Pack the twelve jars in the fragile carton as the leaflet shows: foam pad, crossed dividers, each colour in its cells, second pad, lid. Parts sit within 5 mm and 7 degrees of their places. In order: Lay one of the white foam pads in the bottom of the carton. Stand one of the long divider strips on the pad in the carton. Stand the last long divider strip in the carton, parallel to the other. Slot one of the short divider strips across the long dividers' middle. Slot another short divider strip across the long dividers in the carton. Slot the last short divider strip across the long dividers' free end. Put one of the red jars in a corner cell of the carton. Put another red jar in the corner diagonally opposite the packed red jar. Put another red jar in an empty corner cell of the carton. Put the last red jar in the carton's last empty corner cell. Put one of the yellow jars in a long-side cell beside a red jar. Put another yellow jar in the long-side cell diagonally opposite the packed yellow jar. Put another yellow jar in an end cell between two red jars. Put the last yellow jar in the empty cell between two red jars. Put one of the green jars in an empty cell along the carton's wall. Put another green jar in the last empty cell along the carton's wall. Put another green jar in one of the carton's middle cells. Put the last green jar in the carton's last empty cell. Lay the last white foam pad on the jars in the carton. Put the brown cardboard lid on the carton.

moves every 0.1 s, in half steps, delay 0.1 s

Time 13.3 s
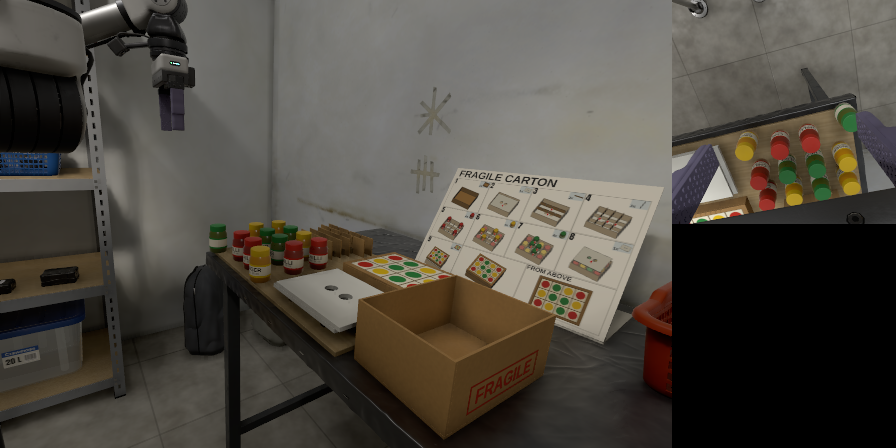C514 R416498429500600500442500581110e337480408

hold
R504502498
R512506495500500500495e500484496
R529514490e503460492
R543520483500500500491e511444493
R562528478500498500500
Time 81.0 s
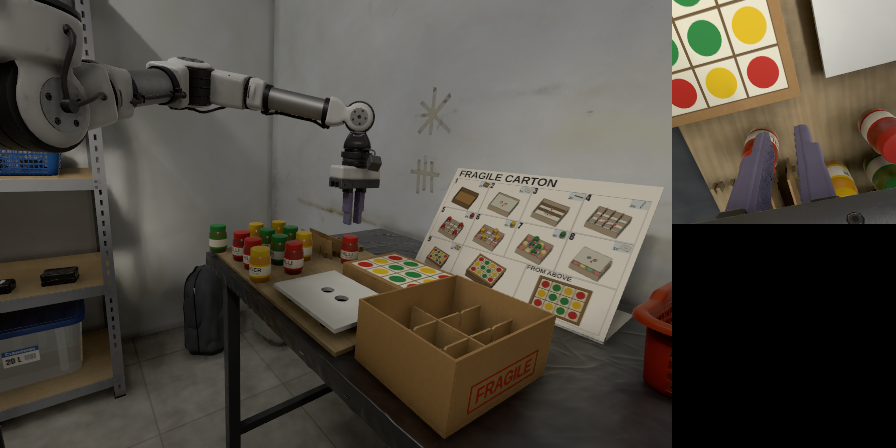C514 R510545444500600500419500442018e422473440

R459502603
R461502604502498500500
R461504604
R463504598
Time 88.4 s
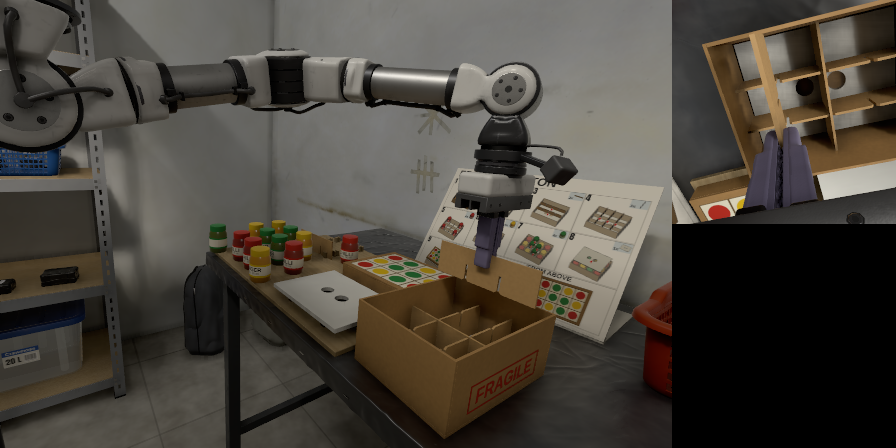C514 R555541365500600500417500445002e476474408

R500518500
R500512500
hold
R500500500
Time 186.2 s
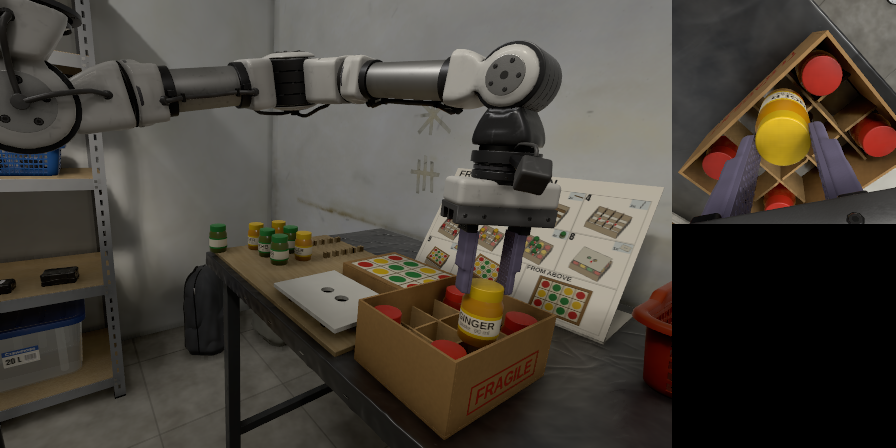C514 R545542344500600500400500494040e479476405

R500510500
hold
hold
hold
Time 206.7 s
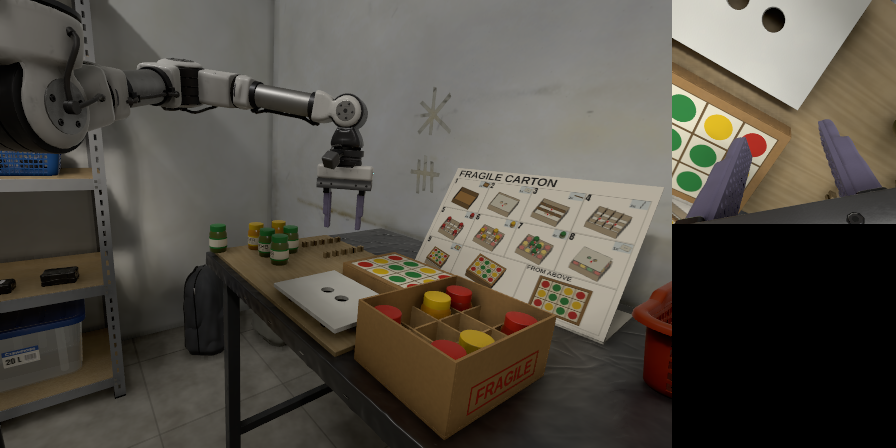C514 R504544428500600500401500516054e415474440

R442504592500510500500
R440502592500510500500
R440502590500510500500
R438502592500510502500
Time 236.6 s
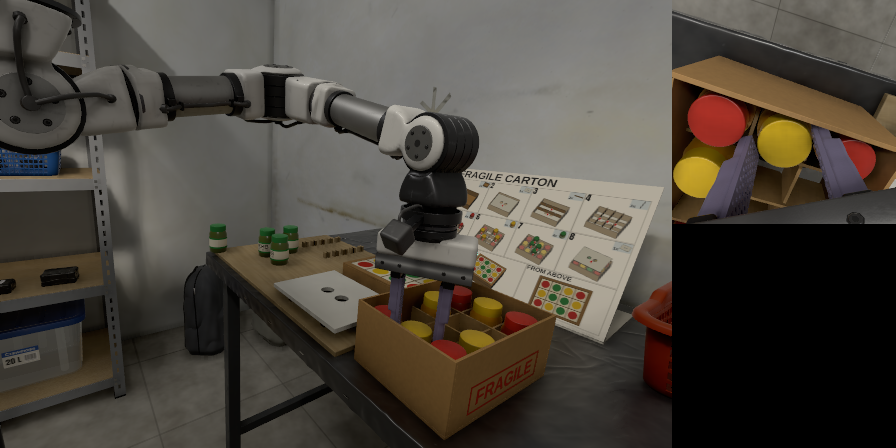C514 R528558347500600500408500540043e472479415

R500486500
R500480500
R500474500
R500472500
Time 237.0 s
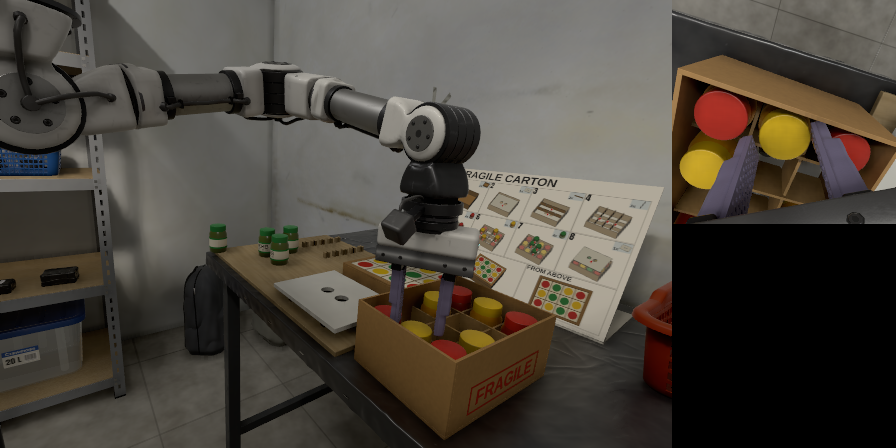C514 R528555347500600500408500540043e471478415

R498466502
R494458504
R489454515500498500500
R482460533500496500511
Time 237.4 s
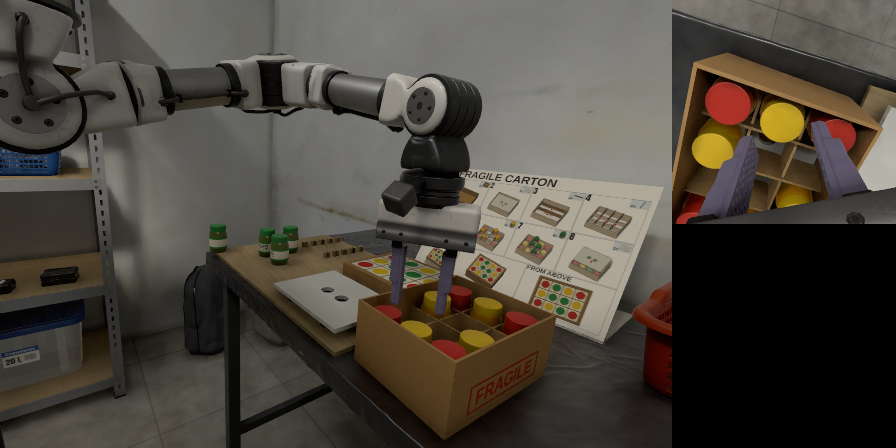C514 R527548348500600500408500540043e470474415

R470474562500492500500
R456488583500490500500
R447498595500490500500
R445504596500490500500
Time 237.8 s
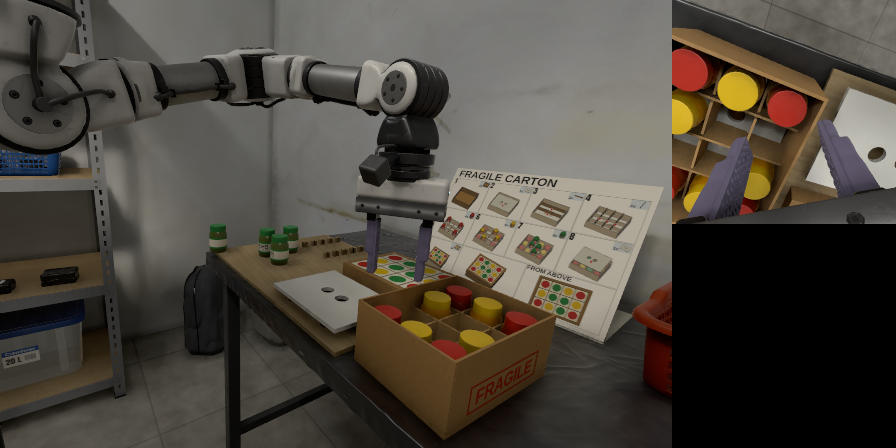C514 R520543361500600500406500535054e460470423

R445506596500488500500
R445506594500488502500
R445504596500488502500
R445504600500488502500
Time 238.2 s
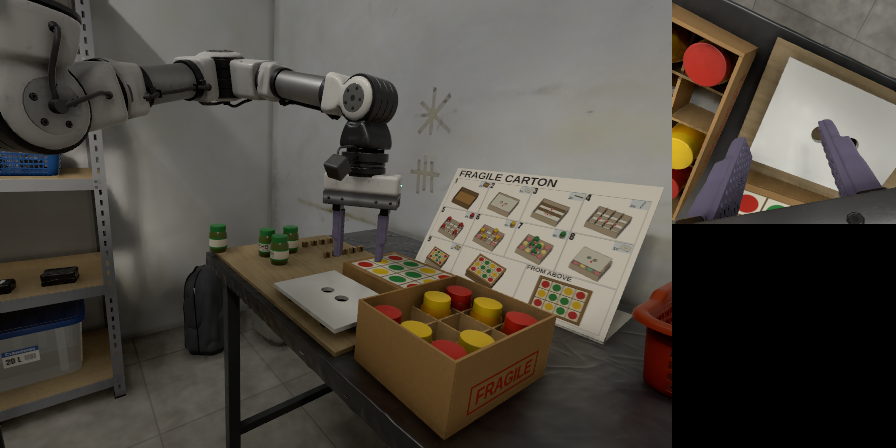C514 R509544380500600500404500527054e441470433

R445504600500488500500
R445504598500488500500
R445502598502488500500
R445502600502488502500
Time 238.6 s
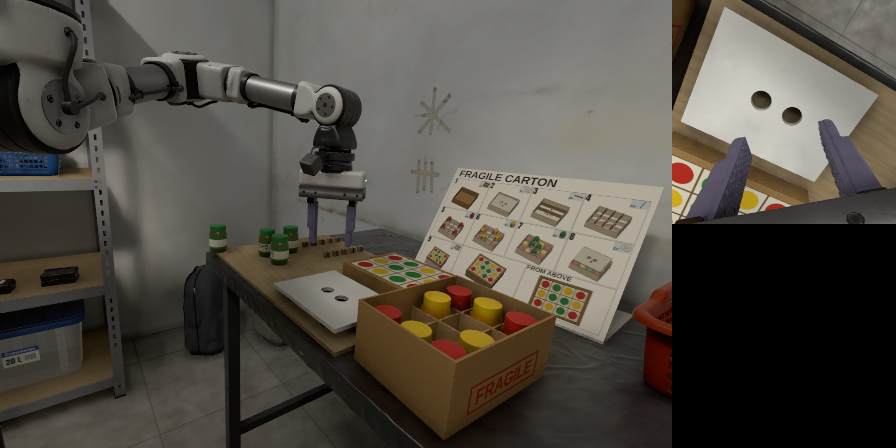C514 R498545400500600499402501519054e420471439

R443502602500488502500
R443502602500488500500
R443500602500488500500
R445500602502488500500
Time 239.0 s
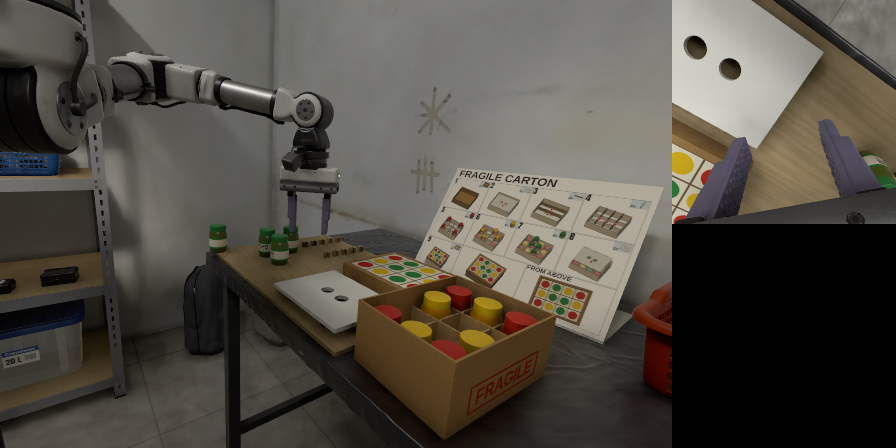C514 R486545420500600500401500511054e401472440

R445502600500488500500
R447502597500488500500
R448504591500490500500
R452506581502490502500
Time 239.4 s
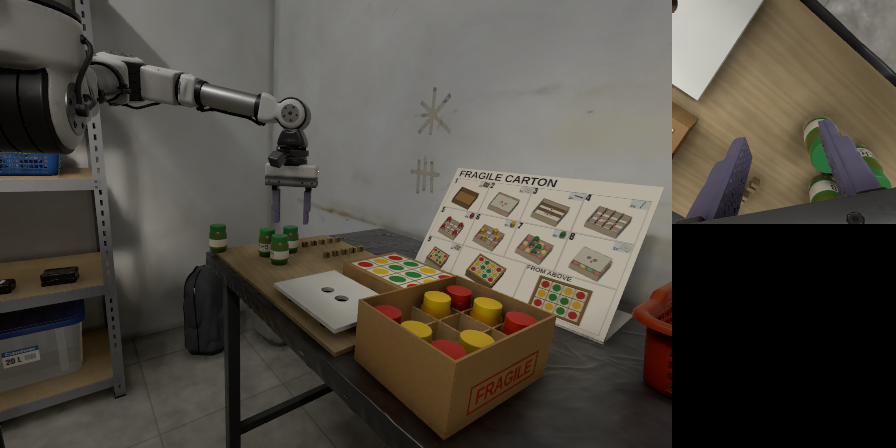C514 R475545440500600499400500503054e387473438

R464512560502492502500
R477518539
R489524521500498500500
R495528514
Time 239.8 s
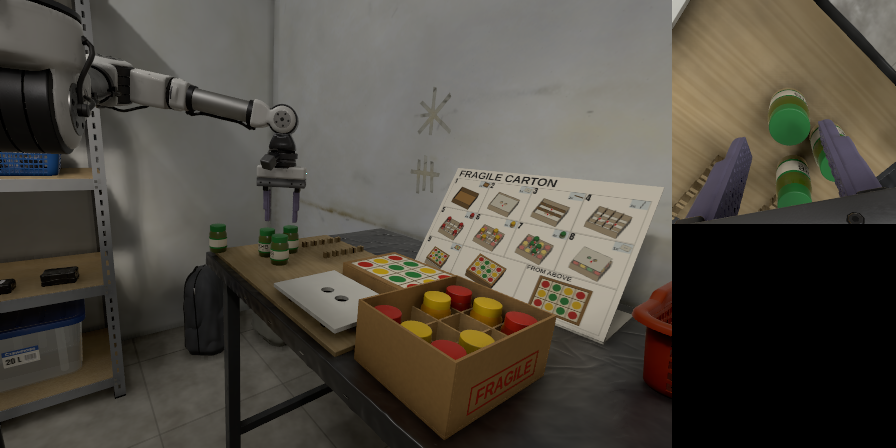C514 R468548451500600500400500498054e381475437

R498528506
R500524500
R500514498
hold
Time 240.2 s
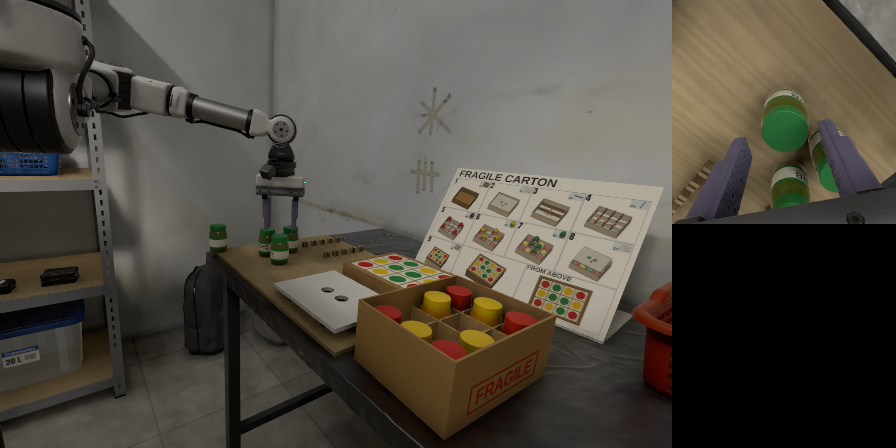C514 R468553452500600500400500498054e380478437

R500500500
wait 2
R500502500
R500508502
R502514502
R502518500
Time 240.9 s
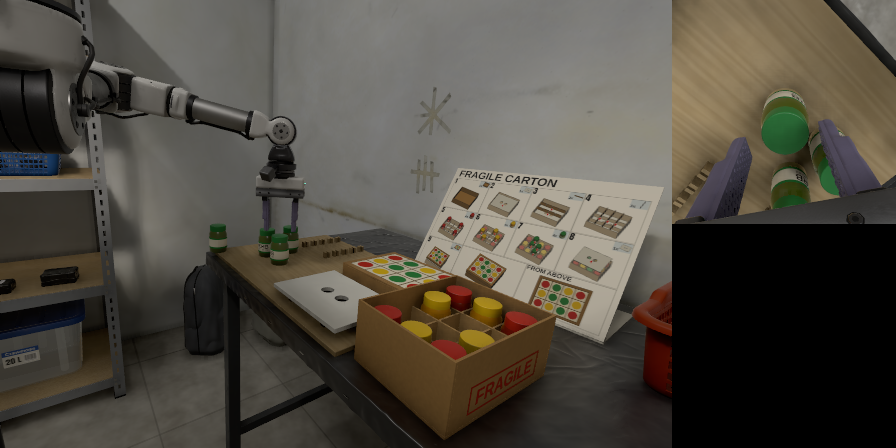C514 R468554452500600500400500498054e380478437

R500518500
R500518500
R500516500
R500512500
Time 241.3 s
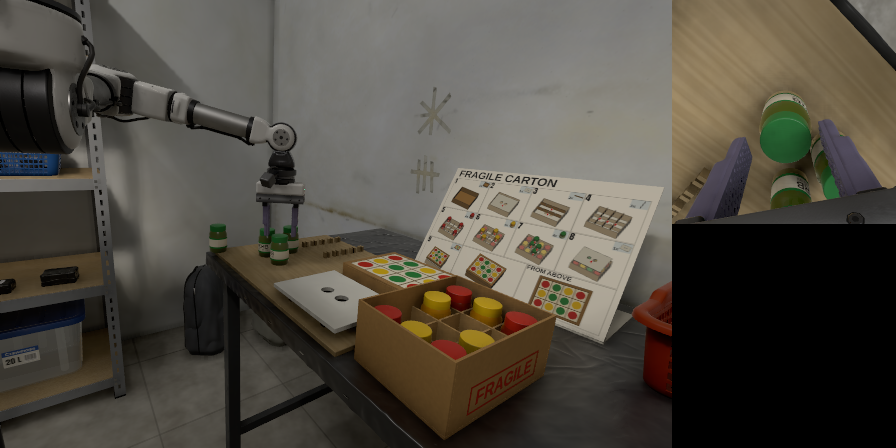C514 R468558452500600500400500498054e381480438

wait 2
R500500500500500500460
R500500500500500500460
R500500500500500500460
hold
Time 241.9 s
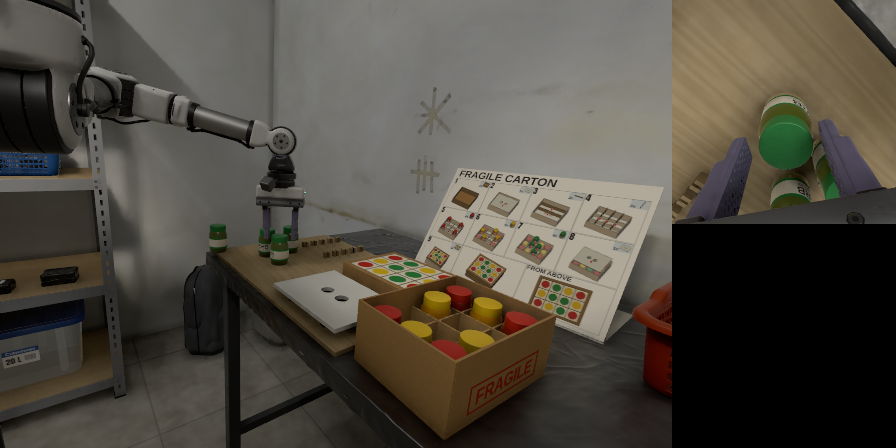C514 R468559452500600500400500498054e381481438

hold
R500500500500500500460
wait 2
R500494500
R500488500
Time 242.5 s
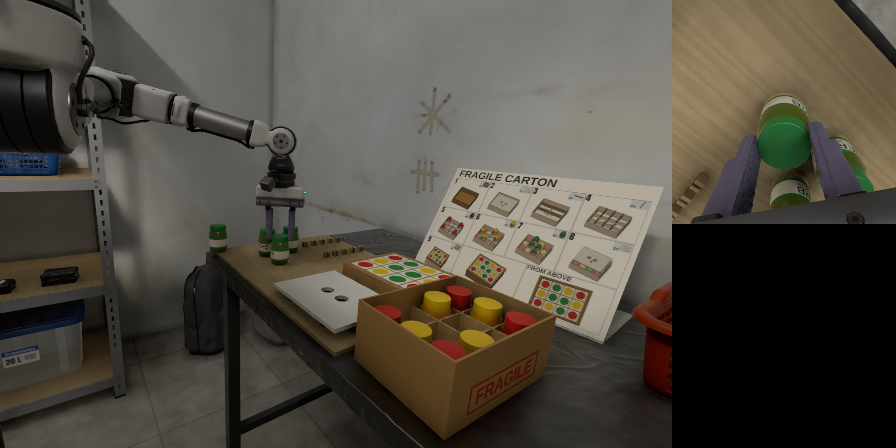C514 R468559452500600500400500498039e381481438

R500480500
R500476500
R500464500
R500454500
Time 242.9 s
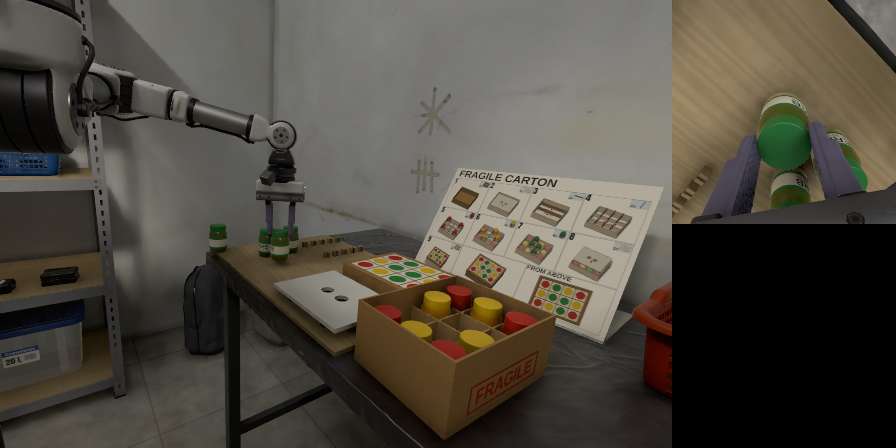C514 R468555452500600500400500498039e381479438

R500438500
R500428500
R502422500
R502424498
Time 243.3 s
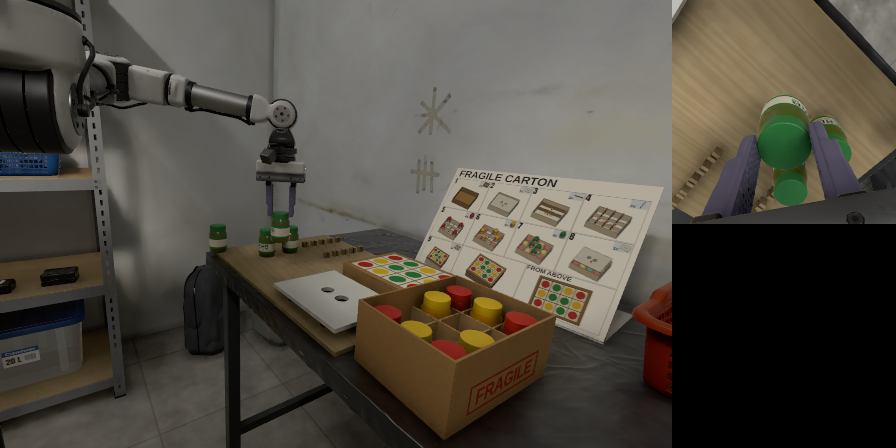C514 R468543452500600500400500498039e380474436

R509434491
R518446477
R533464454
R549482431500498500500
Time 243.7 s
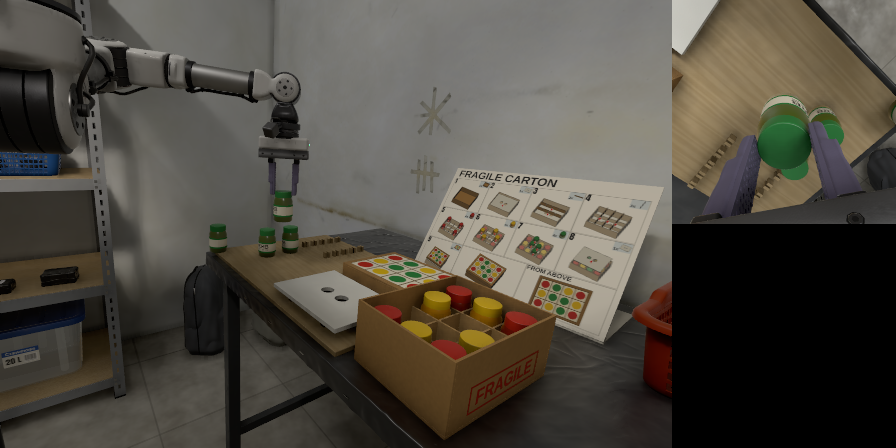C514 R470530449500600500400500498039e381467435

R560496418e551502514
R562502414e557520520
R562502414
R560500412
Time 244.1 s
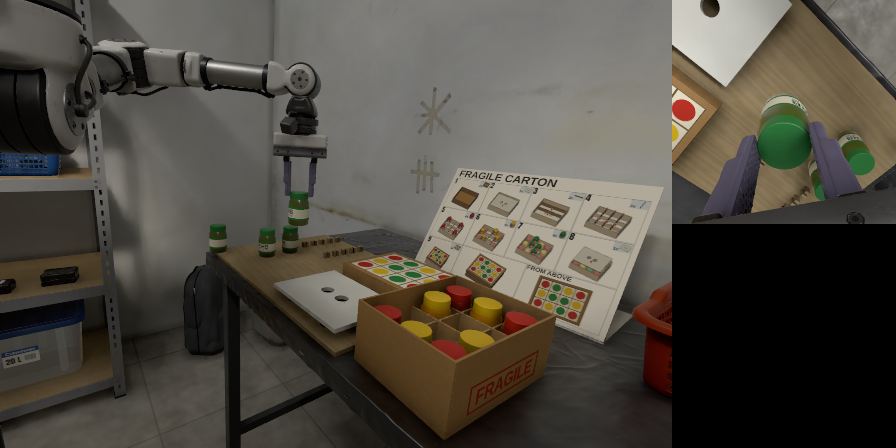C514 R482529433500600500400500497039e390467437

R560498412
R560496414
R560498416
R560500416
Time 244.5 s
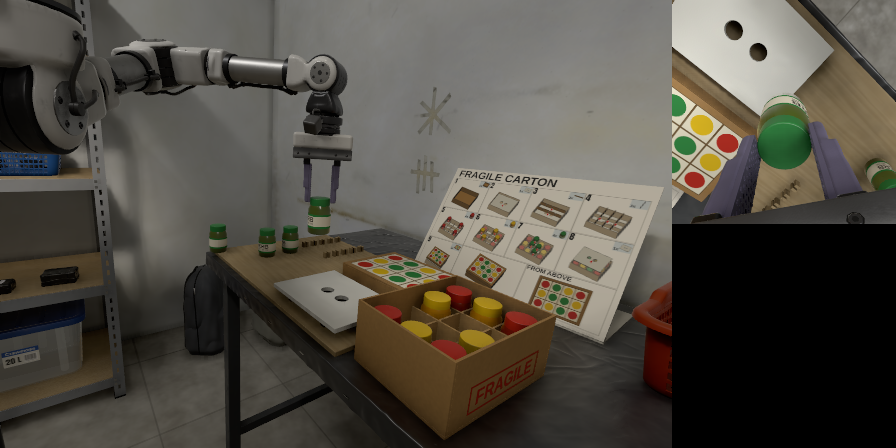C514 R494529416499600500400499497039e405466438

R560504412
R560504412e591514492
R560502412e593530490
R562502416500498498500
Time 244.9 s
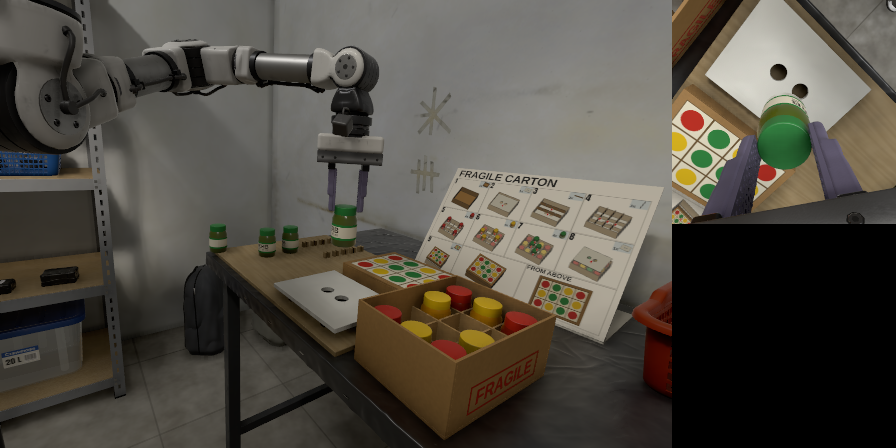C514 R507530398499600500400499497039e423465437

R564500416
R564498414
R560498414
R558498420
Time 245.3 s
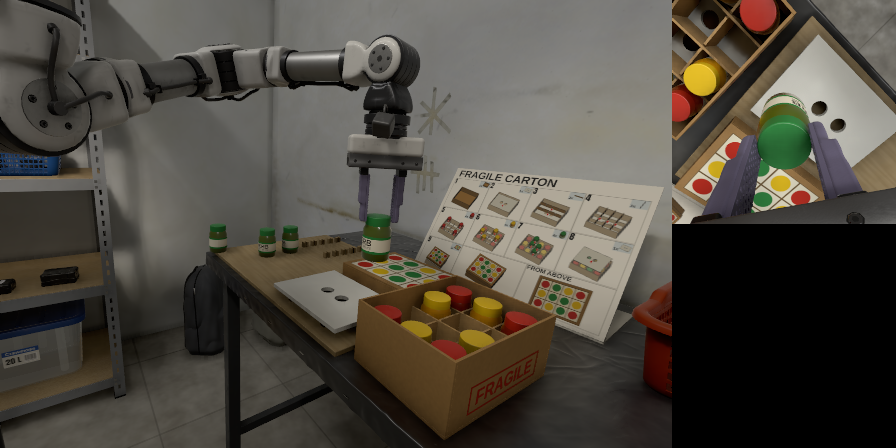C514 R520530381500600500400500496039e442468432

R551498427
R544502439
R531508458
R518512475
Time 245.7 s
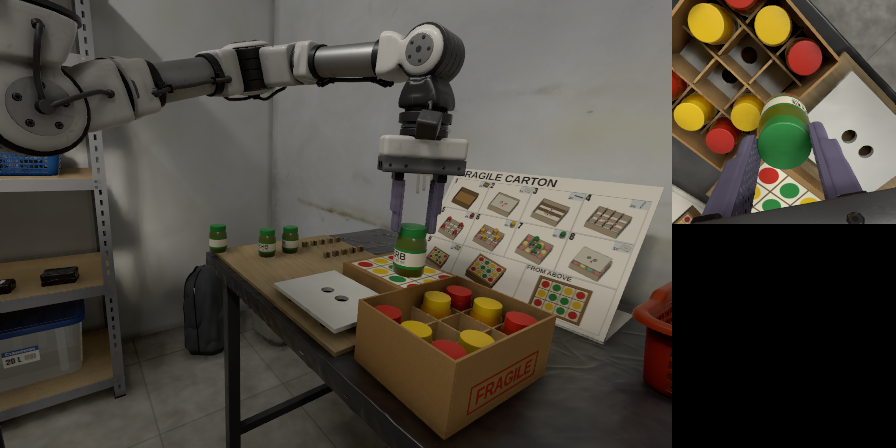C514 R529530367500600500400500496039e457468423

R509516487
R505518492
R502522496
R502524498
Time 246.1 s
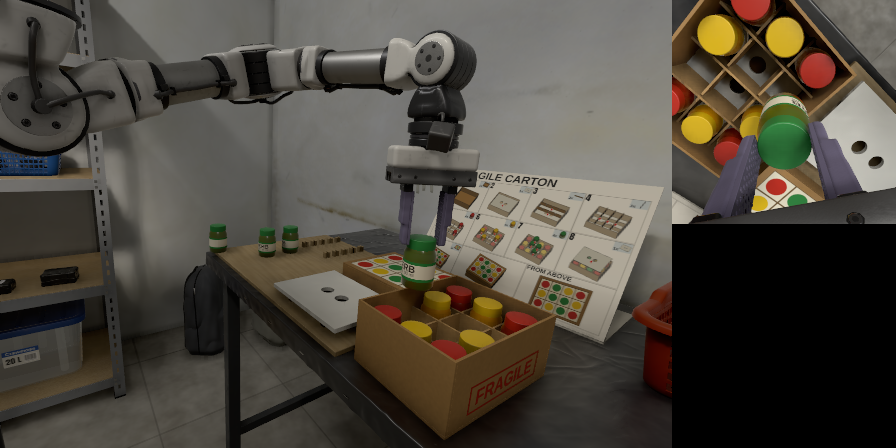C514 R531534365500600500400500496039e461469421

R500526500
R500528500
R500528500
R502526498
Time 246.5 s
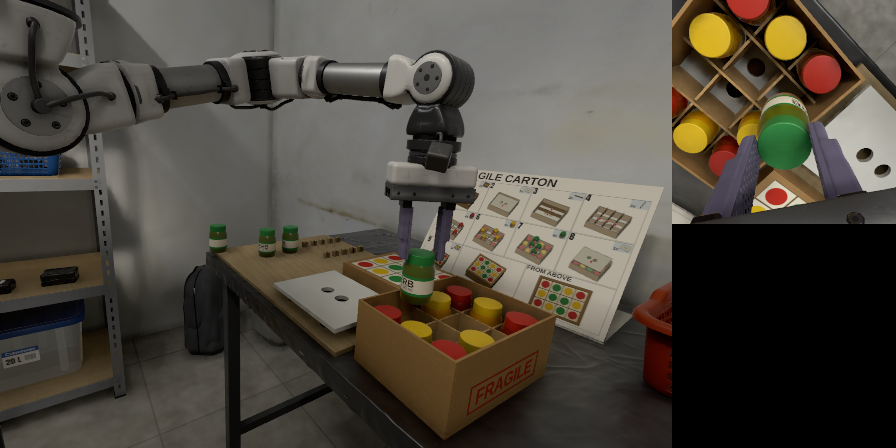C514 R531540365500600500400500496039e461472421

R500522500
R500518500
R500510502
hold
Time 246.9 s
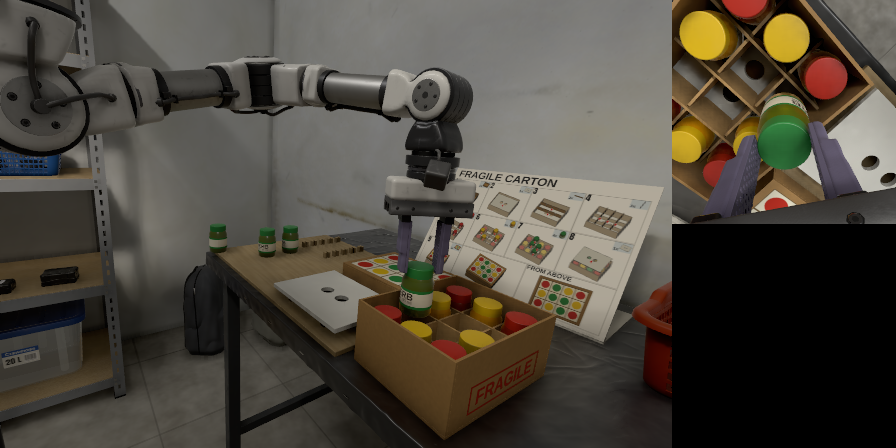C514 R532544365500600500400500496039e462474422

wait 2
R498502500
R498504500
R498508500
R500510500
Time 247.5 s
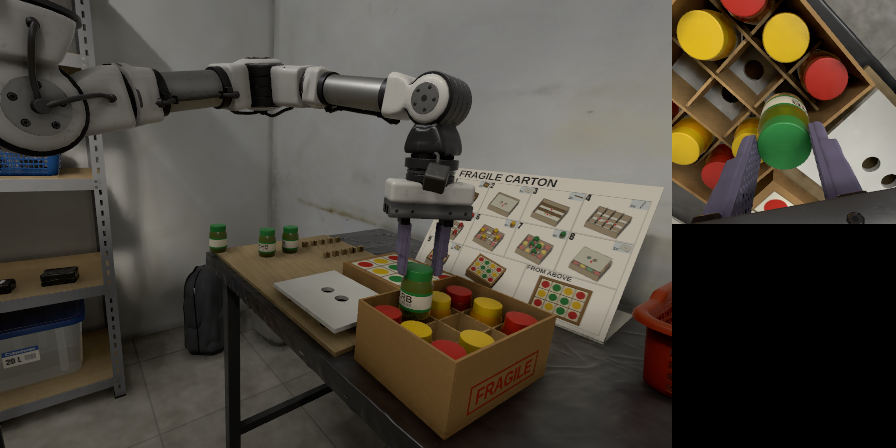C514 R531545365500600500400500496039e462475422

R500514500
R500516500
R498518500
R498518500
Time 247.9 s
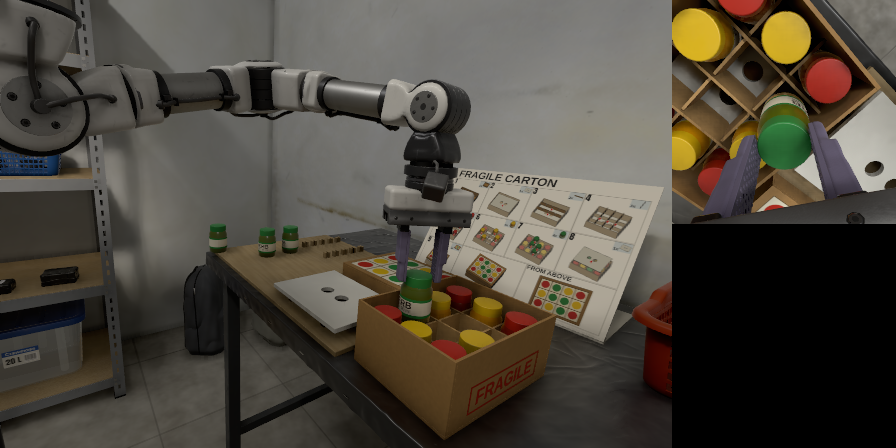C514 R531547365500600500400500496039e462476422

R498518500
R498518500
R498520500
R500520500
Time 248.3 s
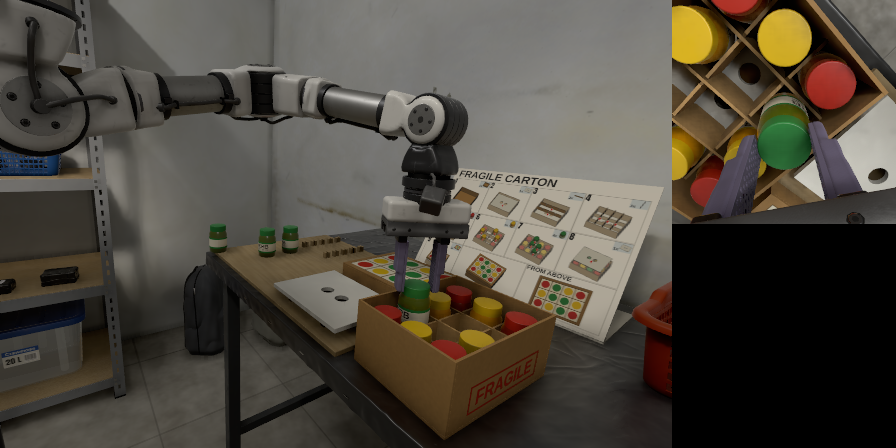C514 R531551365500600500400500496039e463478422

R502516500
R502512500
R500512500
R498512500
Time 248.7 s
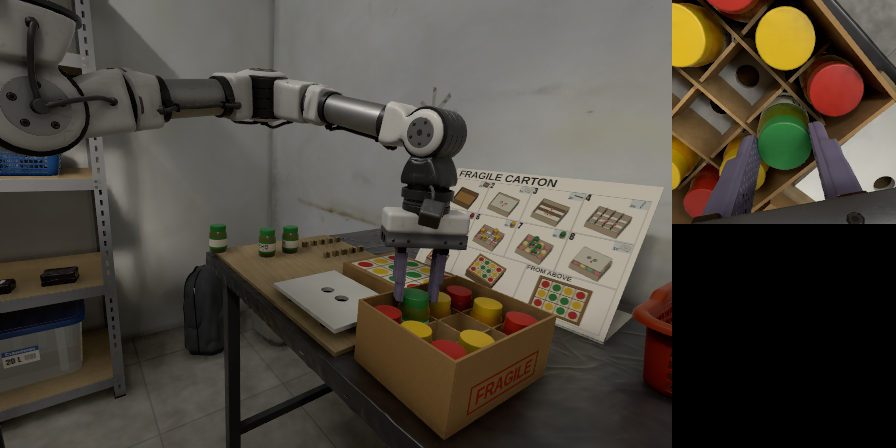C514 R531555365500600500400500496039e463480422

R500510500
R500510500
R500508500
R500508498
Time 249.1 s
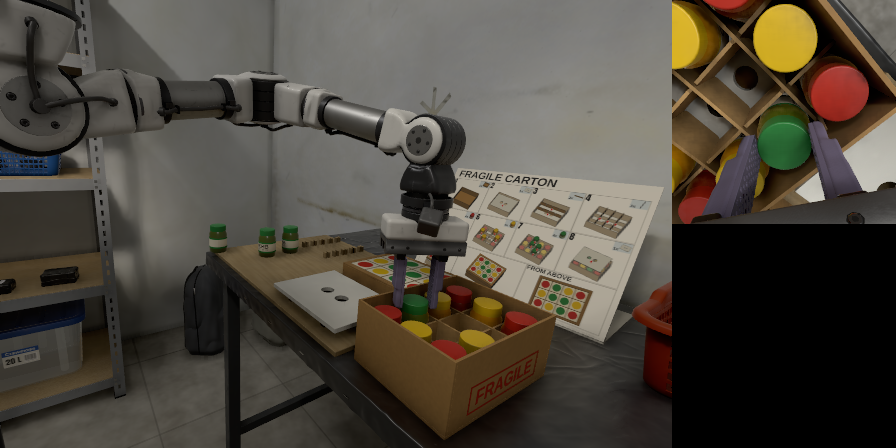C514 R531557365500600500400500496039e464481422

hold
R500500500
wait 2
R500500500500500500514
R500500500500500500504
hold
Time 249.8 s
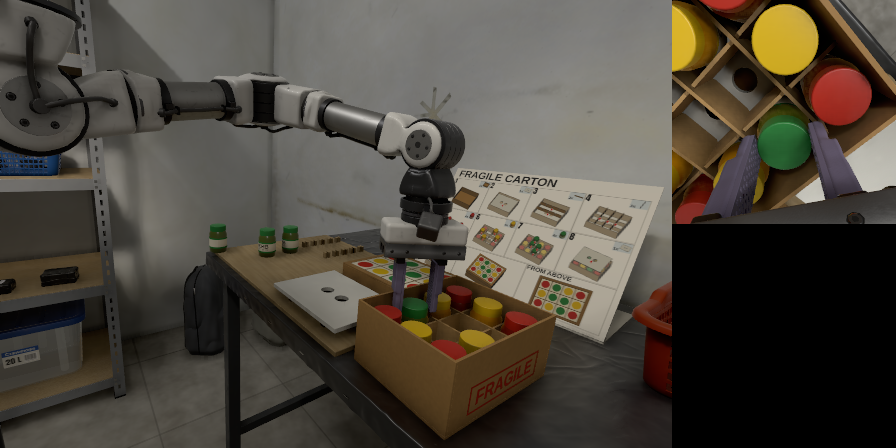C514 R531558365500600500400500496039e464481422

hold
hold
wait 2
R500496500
R500492500
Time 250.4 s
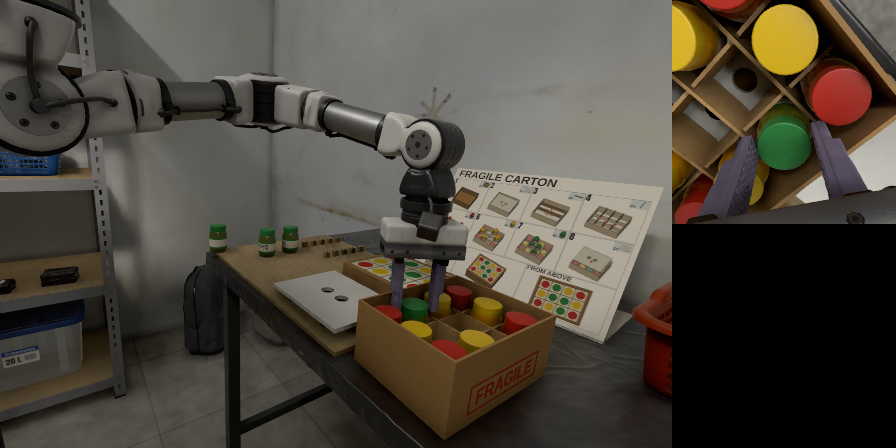C514 R531558365500600500400500496043e464481422

R500486502
R500482502
R500478500
R500472500
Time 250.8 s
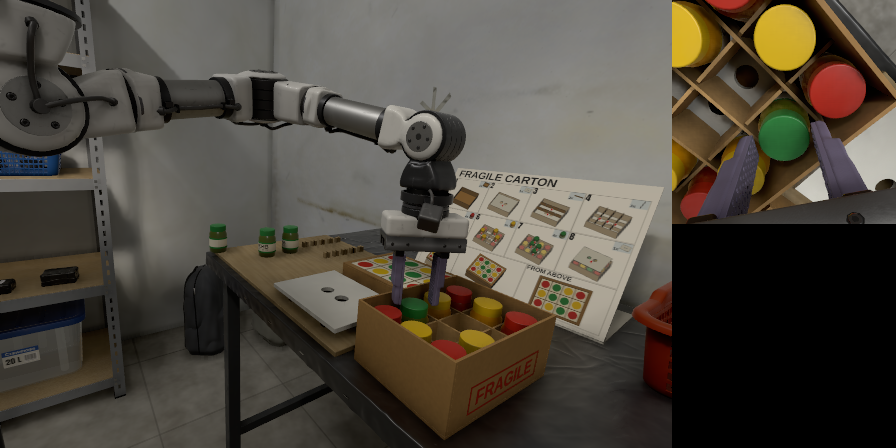C514 R531555365500600500400500496043e463480422

R500466500
R498460502500498500500
R491460511500496502500
R482460527500492500511
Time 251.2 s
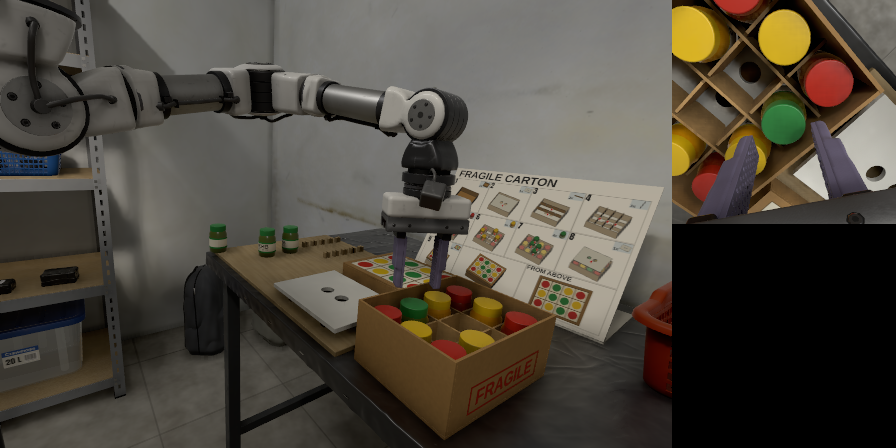C514 R531548365500600500400500495043e462477422

R464474552500484500500
R447488571500476500500
R436498584500472502500
R434500588500470500500
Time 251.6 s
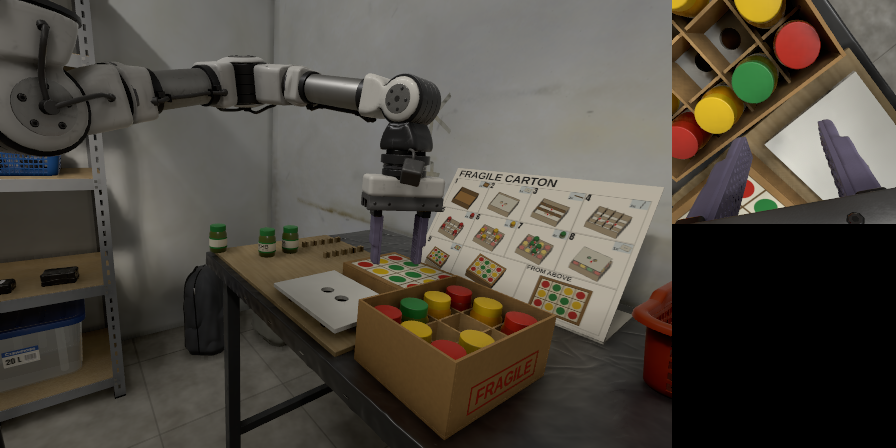C514 R523544376500600500401500483054e453473428

R436500590500470500500
R436500592500472500500
R436500592500472502500
R434500592500470502500
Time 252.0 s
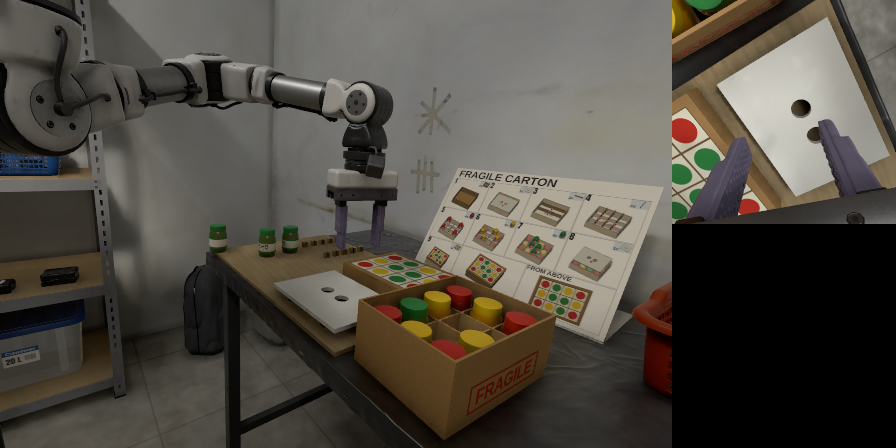C514 R510544394501600500407501464054e433471436

R436502590500470502500
R436504588500472500500
R438504586500472500500
R438504588500470500500
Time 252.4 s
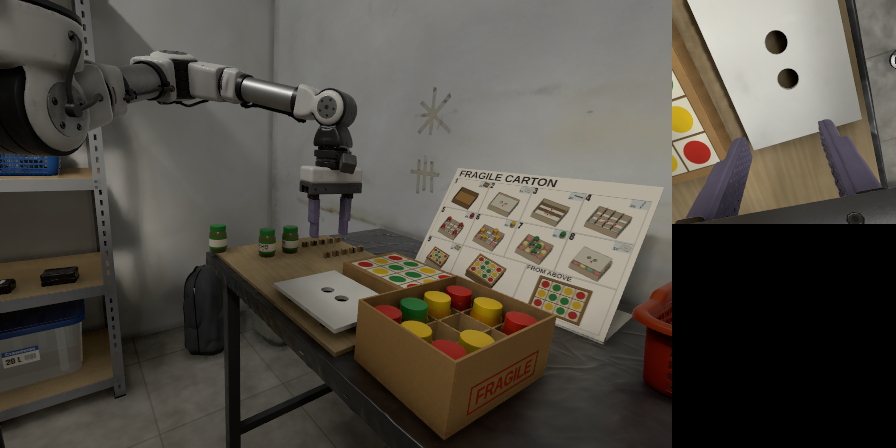C514 R496544412500600500416500445054e414470439

R438504590500470502500
R438504592502470502500
R436502592502472500500
R436500590500472500500
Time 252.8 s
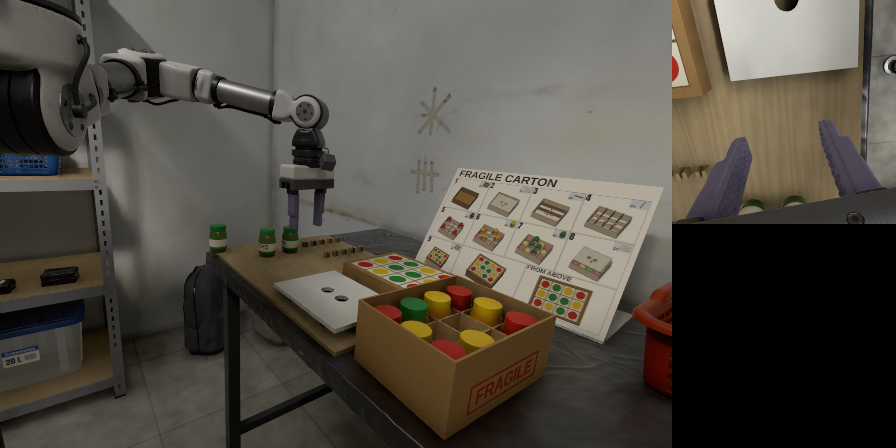C514 R484545430500600500429500429054e397470439

R436500590500472500500
R436502588500470500500
R434504588500470500500
R436504586500472500500
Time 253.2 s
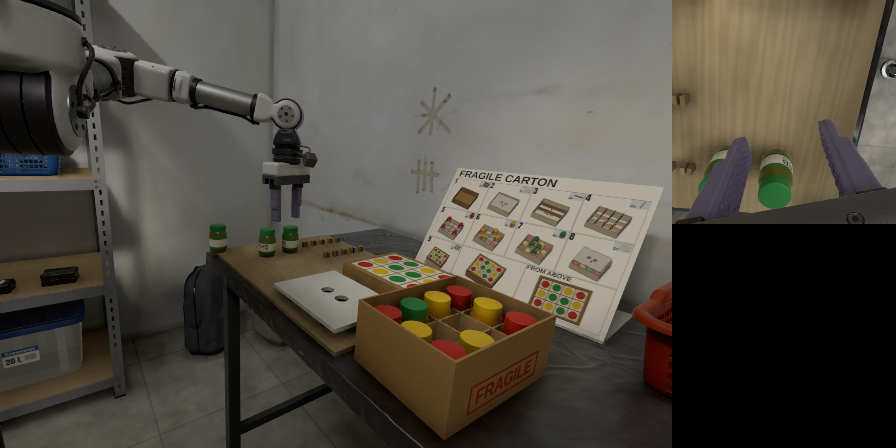C514 R471545448501600500445500416054e383471436

R440504582502474502500
R449506573502476502500
R462510554500482500500
R476518534500488500500
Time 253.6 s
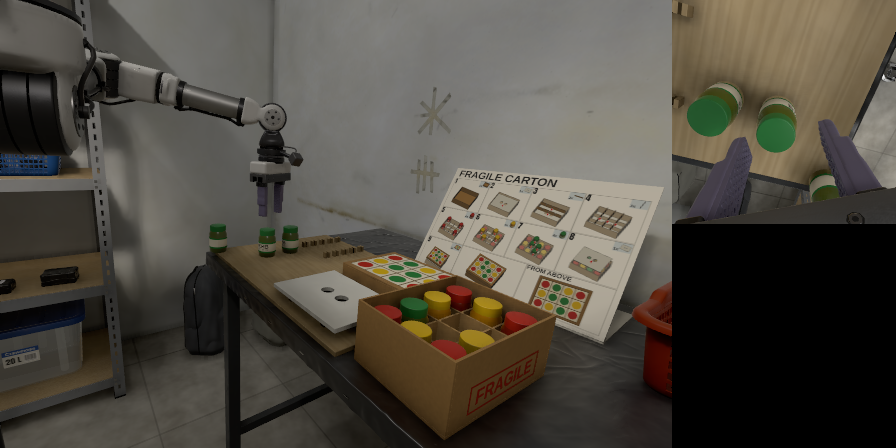C514 R459546463500600500461500408054e376472434

R487526519
R493530512502496500500
R498528506
R500522502
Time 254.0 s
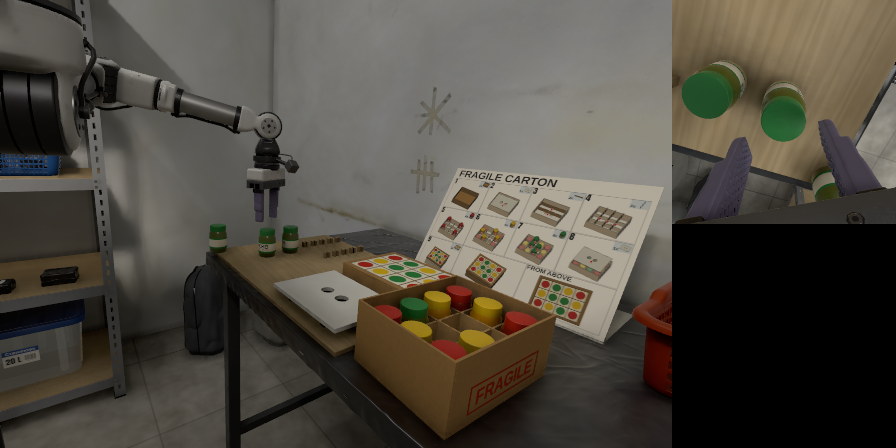C514 R456551467500600500465500406054e374475434

R500512498
hold
R500500500
hold
hold
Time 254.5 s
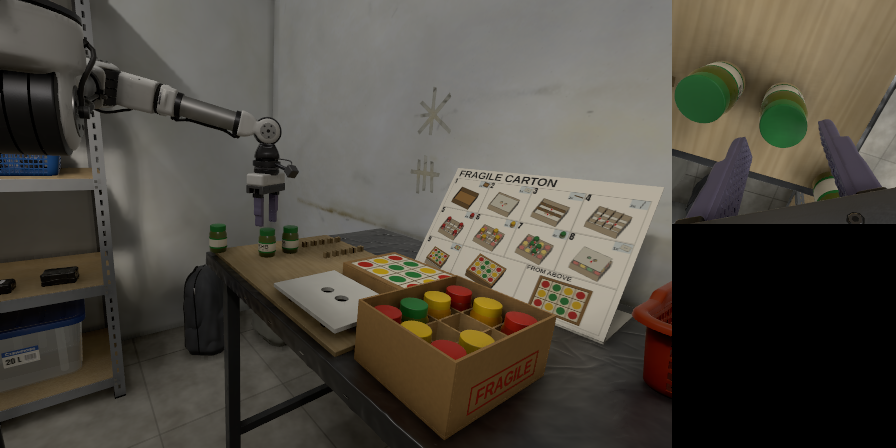C514 R456554467500600500465500406054e374476434

R500504500
R500508500
R502516500
R502520500
R502520500
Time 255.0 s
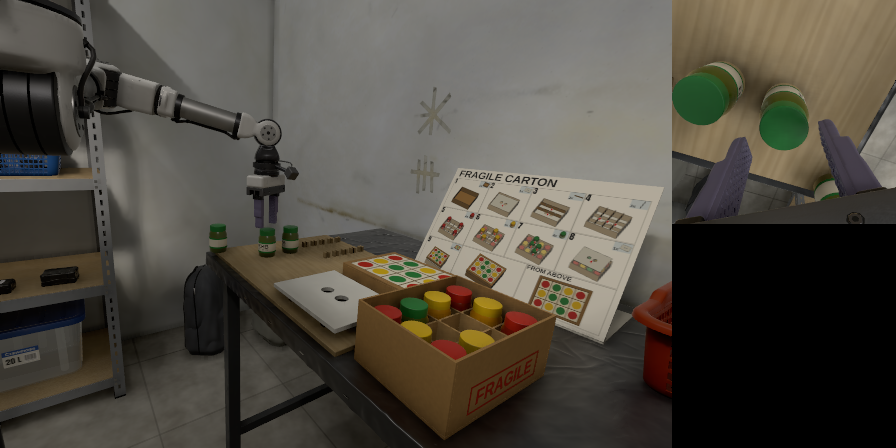C514 R457555467500600500465500406054e374477435

R500518498
R500514498
R500510498
R500506500
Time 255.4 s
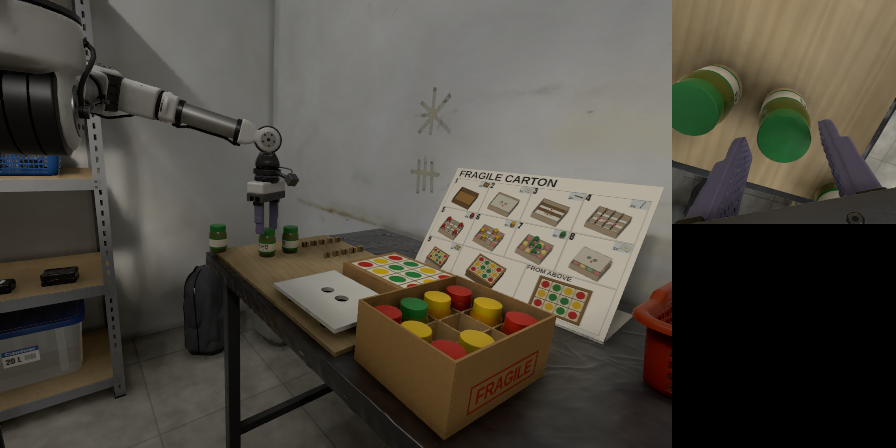C514 R457559467500600500465500406054e375479435

R500502500
hold
R500498500500500500460
R500500500500500500460
R500500500500500500460
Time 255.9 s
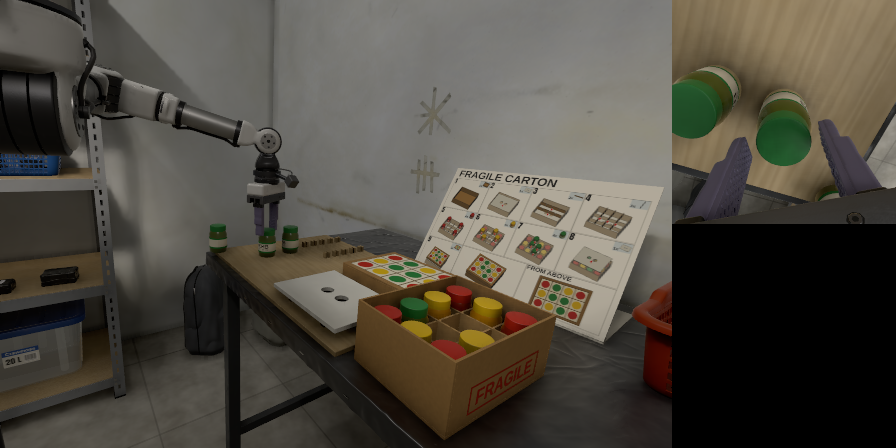C514 R457559467500600500465500406054e375479435

hold
R500500500500500500460
R500500500500500500460
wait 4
R500494500
R500488500
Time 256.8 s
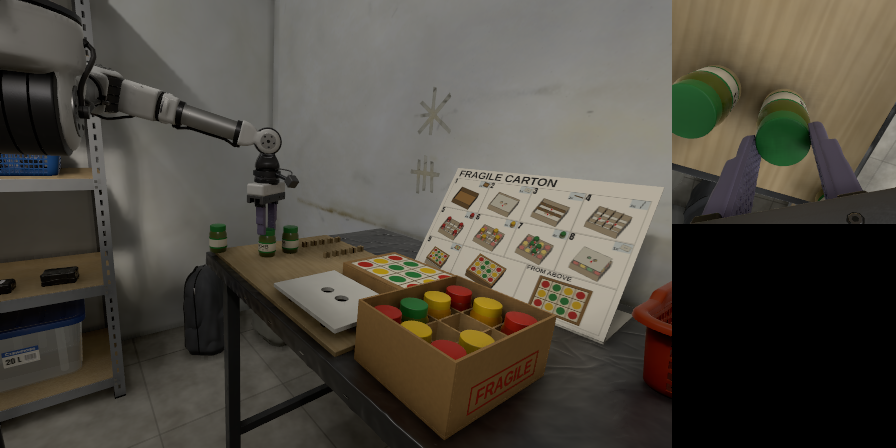C514 R457560467500600500465500406039e375479435

R502480500
R500474500
R500462500
R500452500
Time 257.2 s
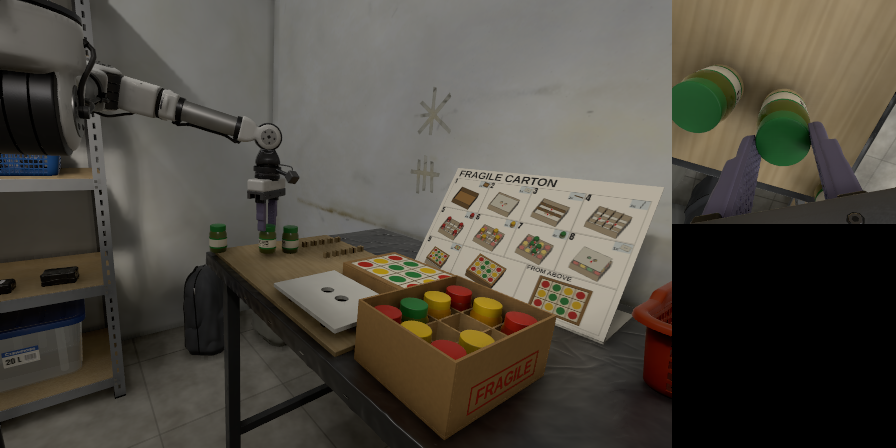C514 R457556467500600500465500406039e374477435

R502436498
R500424498
R500418498
R502422496
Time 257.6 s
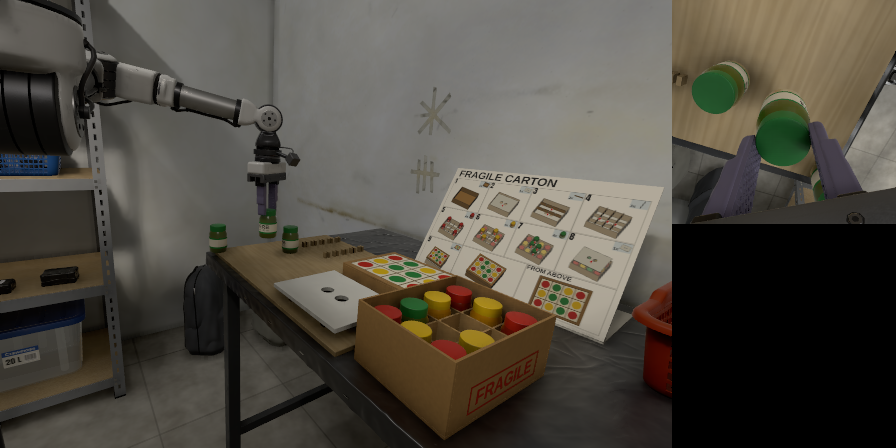C514 R457544467500600500465500406039e374472433

R511436487
R522450475
R539468457e519508511
R554484438
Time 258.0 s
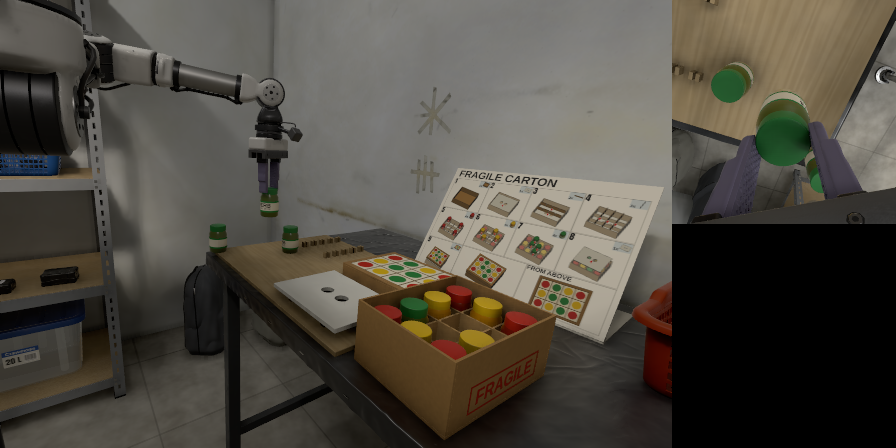C514 R459531464500600500465500406039e375465431

R565496424
R568498420
R568500420
R568502420498502500500
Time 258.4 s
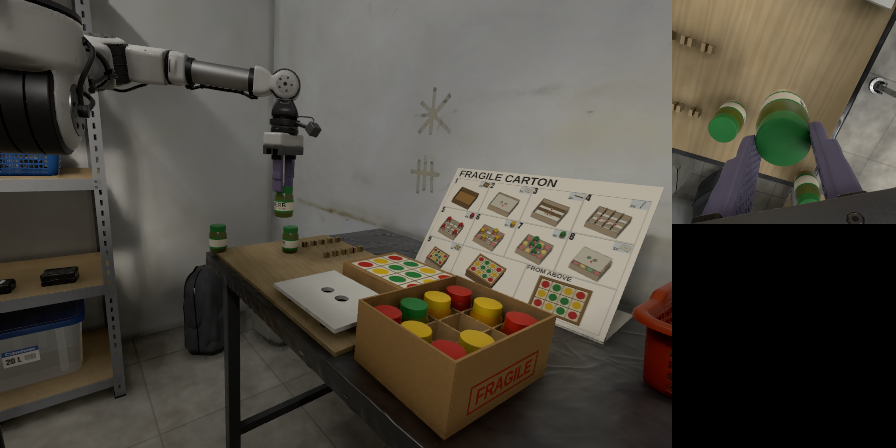C514 R471529450500600500465500406039e382466434

R570504419
R570502417e569504515
R568500416e573526519
R568498418
